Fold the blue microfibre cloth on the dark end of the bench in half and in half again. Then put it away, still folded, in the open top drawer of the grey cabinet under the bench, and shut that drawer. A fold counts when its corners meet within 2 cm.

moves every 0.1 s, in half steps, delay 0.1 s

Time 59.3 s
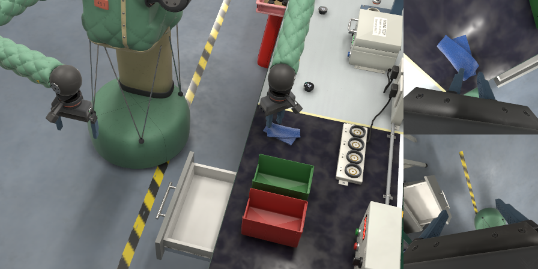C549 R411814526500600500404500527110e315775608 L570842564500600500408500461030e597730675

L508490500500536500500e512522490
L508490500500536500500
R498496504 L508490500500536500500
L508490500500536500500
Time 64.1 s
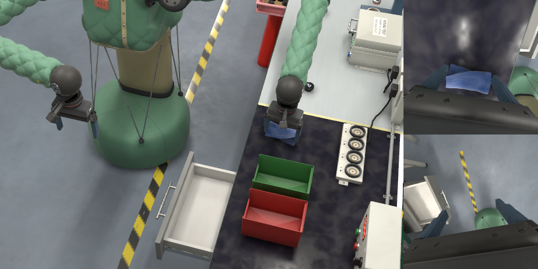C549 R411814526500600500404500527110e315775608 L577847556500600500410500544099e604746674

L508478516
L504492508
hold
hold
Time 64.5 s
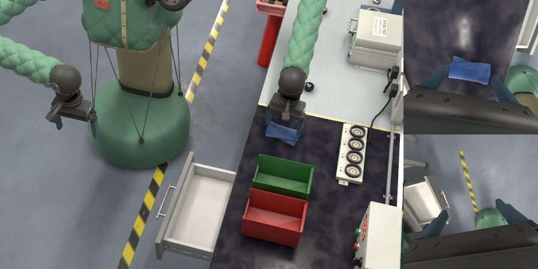C549 R411814526500600500404500527110e315775608 L578843559500600500410500544099e604744676

L498498500500500500487
L492510490
L487526478500502498500
L487534478
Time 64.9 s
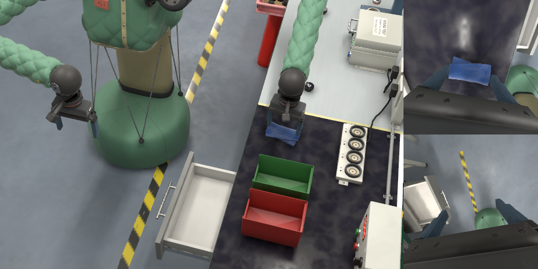C549 R411814527500600500404500527110e315775608 L577845557500600500410500544086e604747673

L490530486500502500500
L494522498
L498514502
L498508504
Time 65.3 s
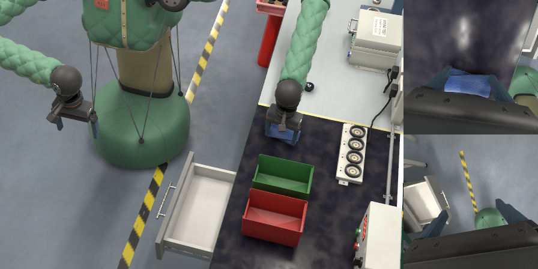C549 R411814526500600500404500527110e315775608 L576852554500600500411500545086e605751670

L498504502
L500504502
L500502502
hold
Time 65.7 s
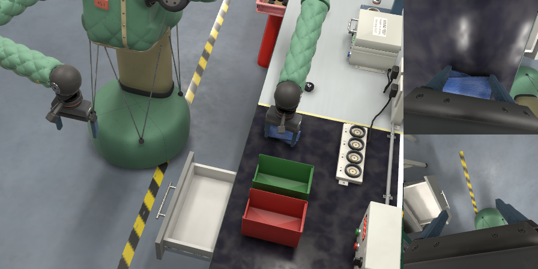C549 R411814526500600500404500527110e315775608 L576854554500600500411500545086e606752669

hold
hold
L498498502
L500500502
L500502502
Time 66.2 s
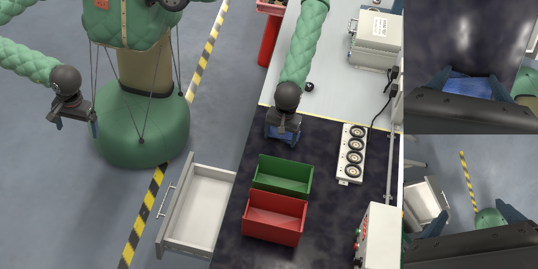C549 R411814526500600500404500527110e315775608 L576854554500600500411500545086e606752669

hold
L498500504
hold
hold
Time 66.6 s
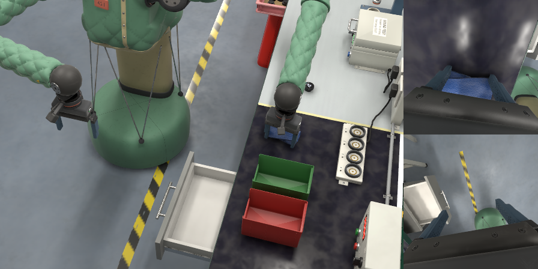C549 R411814526500600500404500527110e315775608 L576855554500600500411500545085e606753669

hold
hold
L500498502
L500500502
hold
hold
L498500502
hold
hold
L500500502500500500524
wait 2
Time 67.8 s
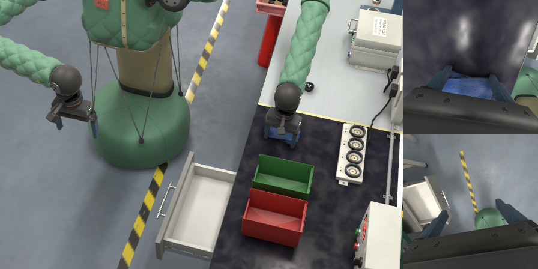C549 R411814526500600500404500527110e315775608 L576855554500600501411500545091e606753669

hold
hold
hold
hold
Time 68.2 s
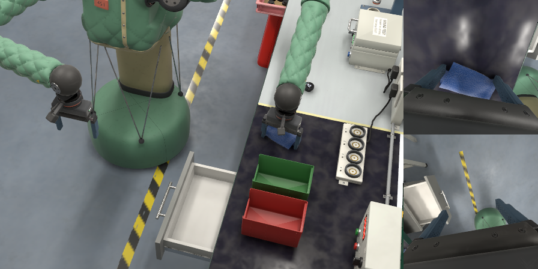C549 R411814526500600500404500527110e315775608 L576855554500600501411500545109e606753669

L498484502
L500470504498500500500
L502456510
L503448518
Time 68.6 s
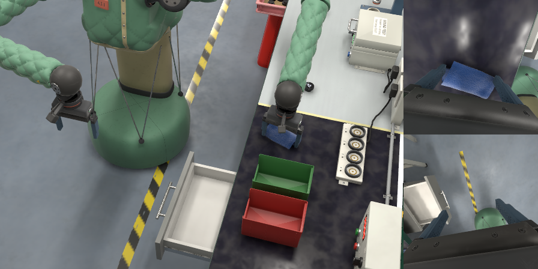C549 R411814526500600500404500527110e315775608 L576851555500600500411500545109e605750671

L509450524
L511464524
L507480518
L502492508
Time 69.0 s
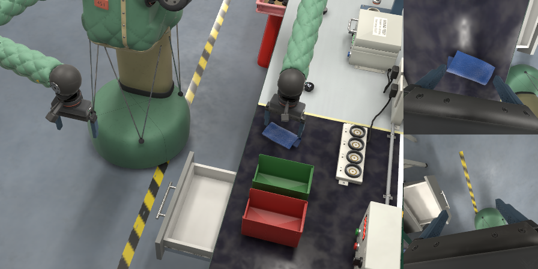C549 R411814526500600500404500527110e315775608 L578843559500600500411500545109e604745676

L500496502
hold
L498496502500500500460
L494502498500504500460
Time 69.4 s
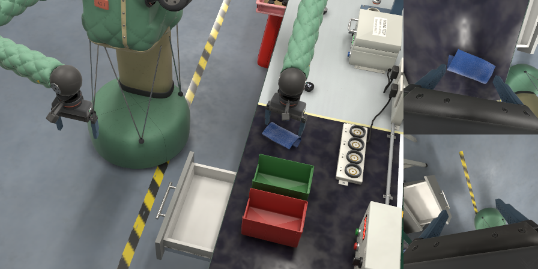C549 R411814526500600500404500527110e315775608 L578844559500600500411500545109e604745676

L488512494500510500460
L482520489500518500460
L480526487500522500460
L482522487500518500460
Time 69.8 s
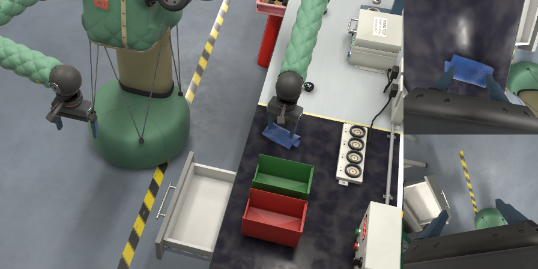C549 R411814526500600500404500527110e315775608 L575848557500600500416500555055e605750673

L486516492498514500469
L492506498498508498500
hold
L498496502500500500500
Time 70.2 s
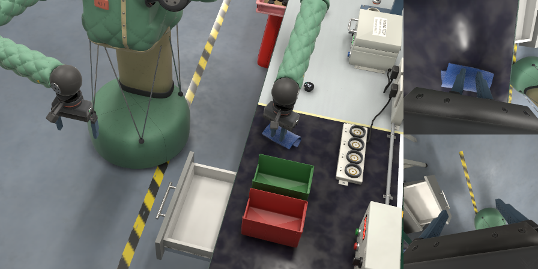C549 R411814526500600500404500527110e315775608 L573851555501600500420501560024e606752671

hold
hold
L498500502
L498504502500502500500
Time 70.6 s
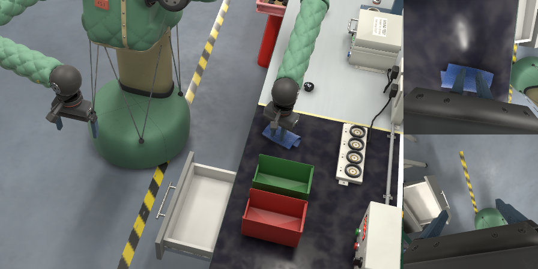C549 R411814526500600500404500527110e315775608 L573851555500600500420500560024e606753671

L498508502
L498506502
L498504502
L498502502
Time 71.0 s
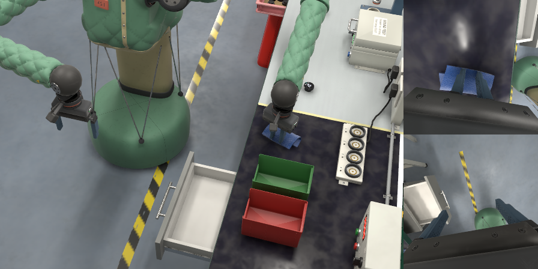C549 R411814526500600500404500527110e315775608 L573853555500600500421500561024e606754670

L498502502
L500502502
L500502502
hold
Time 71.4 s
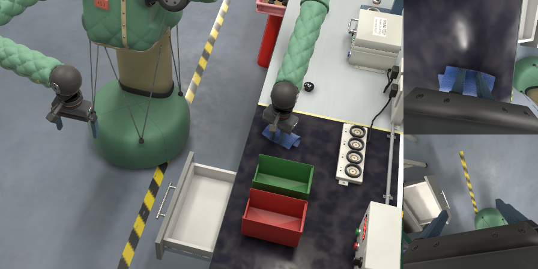C549 R411814526500600500404500527110e315775608 L573854555500600500421500561024e607754670

L498498504
hold
L500498502
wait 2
L498498502
L498500502
hold
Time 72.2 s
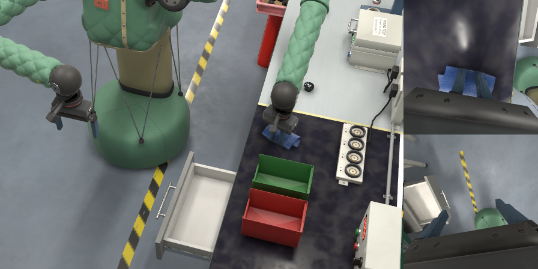C549 R411814526500600500404500527110e315775608 L573855555500600500421500561024e607755670

hold
hold
hold
L500500502
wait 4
L498500504500500500497
hold
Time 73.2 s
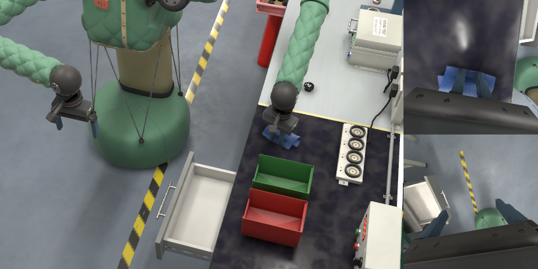C549 R411814526500600500404500527110e315775608 L573855555500600500421500561021e607755669

L500500502500500500497
hold
L500502502500500500497
hold
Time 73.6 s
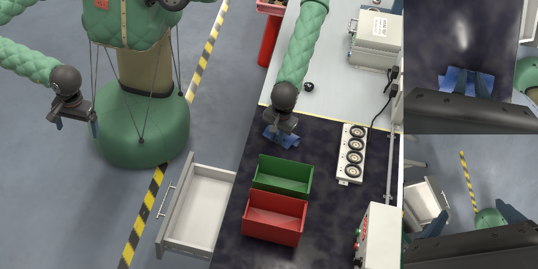C549 R411814526500600500404500527110e315775608 L573855555500600500421500561015e607755669

L500500502500500500497
hold
L498500502500500500497
hold
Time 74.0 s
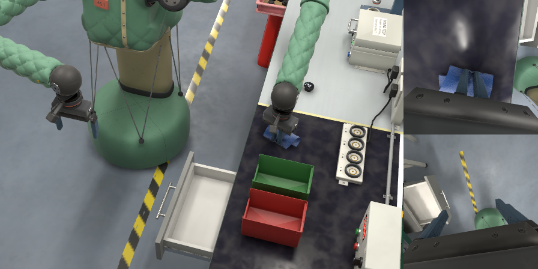C549 R411814526500600500404500527110e315775607 L573855555500600500421500561009e607755669

L498502504500500500497
hold
L500500504
hold
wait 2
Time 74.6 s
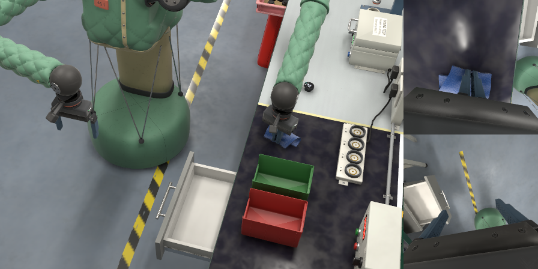C549 R411814526500600500404500527110e315775608 L573855555500600500421499561004e607755669

L502482508
L508468512
L511458518498500500500
L515456524
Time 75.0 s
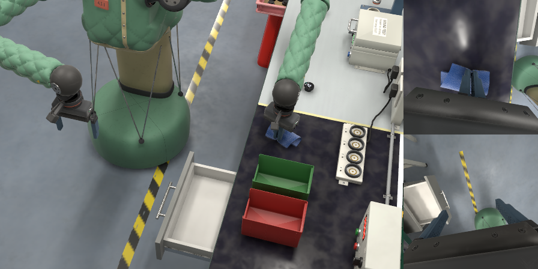C549 R411814526500600500404500527110e315775608 L575850557500600500420500561004e606751673

L519458531
L519464531
L519472531
L517478527
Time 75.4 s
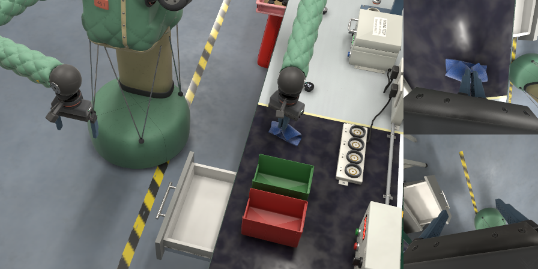C549 R411814526500600500404500527110e315775608 L579843563499600500421500561004e604744680

L512486516
hold
hold
hold
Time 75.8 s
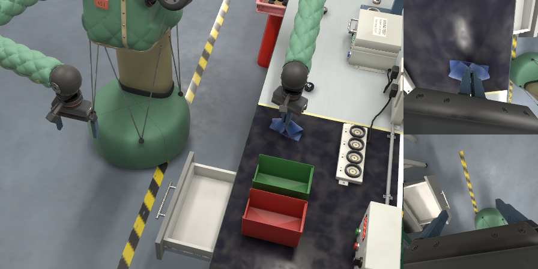C549 R411814526500600500404500527110e315775608 L580842564499600500421500561004e604743682

hold
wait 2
L504474514500500498500
L507450526500498498500
L511432534500494498500
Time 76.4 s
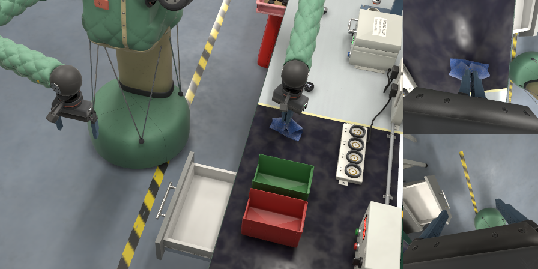C549 R411814526500600500404500527110e315775608 L581838567500600500420500560004e603739685

L513432534500488500500e487468530
L511450526500478500500e486472514
L507466518500468500500
L506480512500464500500
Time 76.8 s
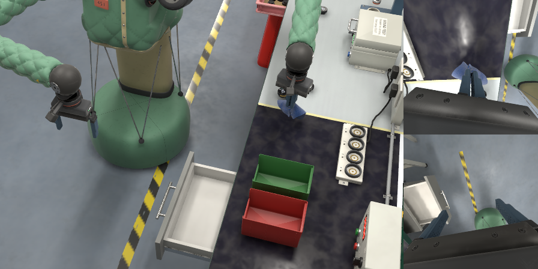C549 R411814526500600500404500527110e315775608 L584827572501600500412501548004e599732692

L506480510500466500500
L504484510500472500500
L502486510500480500500
L502492506500488500500
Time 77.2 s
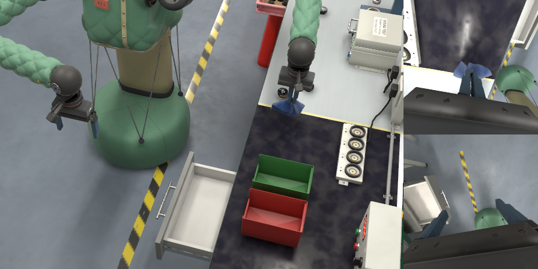C549 R411814526500600500404500527110e315775607 L585825574500600500404500528004e597728694

L500494504
hold
hold
hold
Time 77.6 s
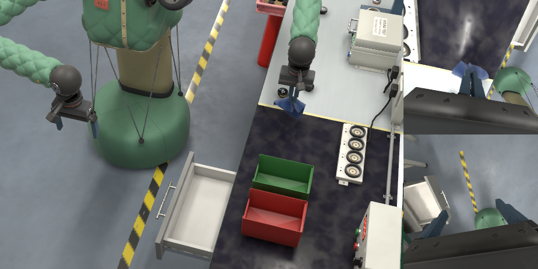C549 R411814526500600500404500527110e315775607 L585825574500600500404500526004e597728694

hold
hold
hold
hold
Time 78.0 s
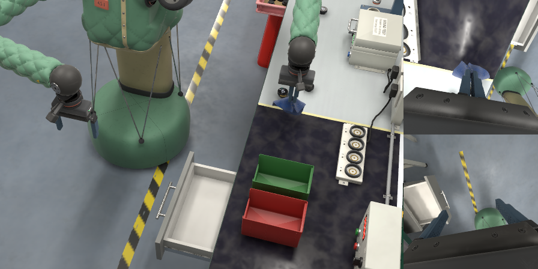C549 R411814526500600500404500527110e315775608 L585825574500600500404500526004e597728694

hold
hold
hold
hold
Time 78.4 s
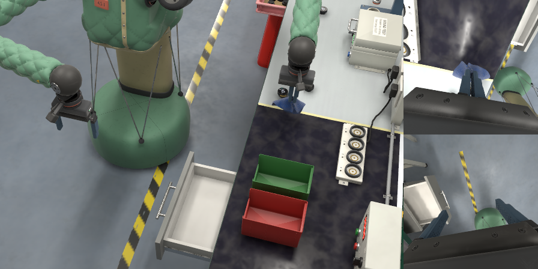C549 R411814526500600500404500527110e315775608 L585825574500600500404500526004e597728694

hold
hold
hold
hold
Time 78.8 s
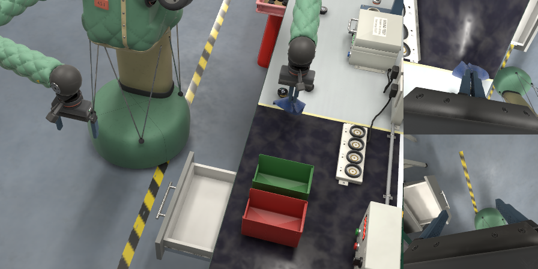C549 R411814526500600500404500527110e315775608 L585825574500600500404500526004e597728694

hold
hold
hold
hold
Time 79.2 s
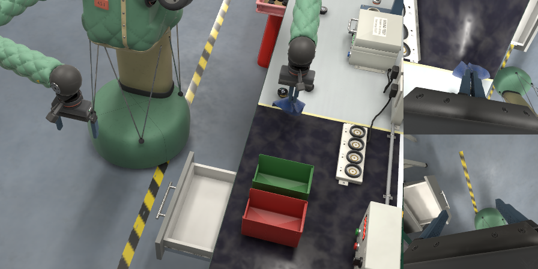C549 R411814526500600500404500527110e315775608 L585825574500600500404500526004e597728694

hold
hold
hold
hold
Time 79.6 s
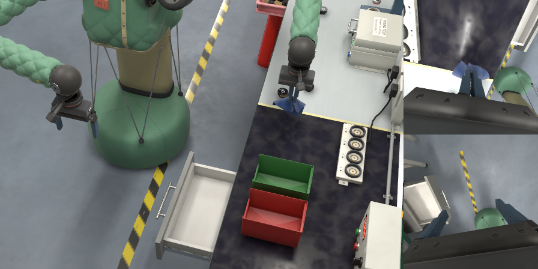C549 R411814526500600500404500527110e315775608 L585825574500600500404500526004e597728694

hold
hold
hold
hold
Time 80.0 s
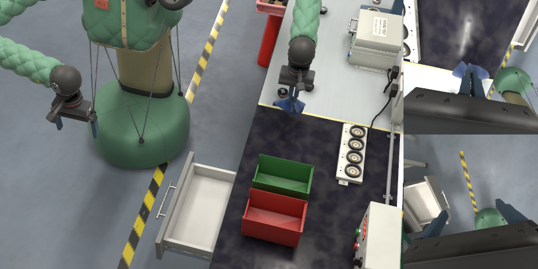C549 R411814526500600500404500527110e315775608 L585825574500600500404500526004e597728694

hold
hold
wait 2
L498514496494500502500
L496532488488502504500
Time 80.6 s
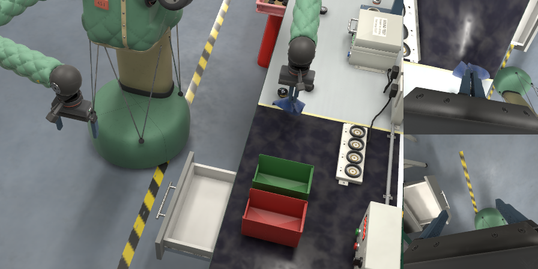C549 R411814526500600500404500527110e315775607 L585826574500600499404500526004e598728694

L493542480484502506500
L491540474480500505500e519534483
L489538466478500505500
L485534458478500505500
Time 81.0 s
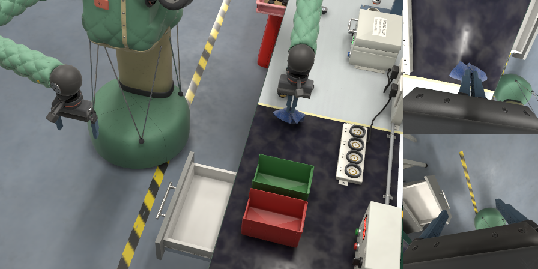C549 R411814526500600500404500527110e315775607 L583835568496599486404500527004e601734694

L485532456478500505497
L487526458480500505500
L487520462482500503500
L487518464484500504500
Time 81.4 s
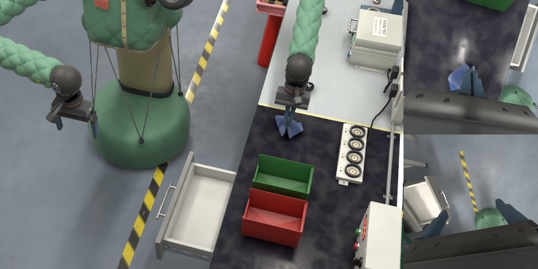C549 R411814526500600500404500527110e315775608 L581842558492596472404500527003e604741690

L489516466486500504500
L491512470488500504500
L493508482492500502507
hold
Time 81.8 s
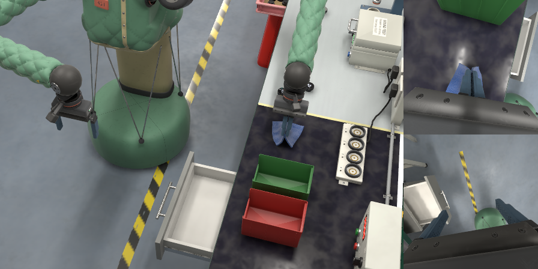C549 R411814526500600500404500527110e315775608 L579845552490593465404500528003e606746688

L500494502498498500500
L500494504498498500507
hold
hold
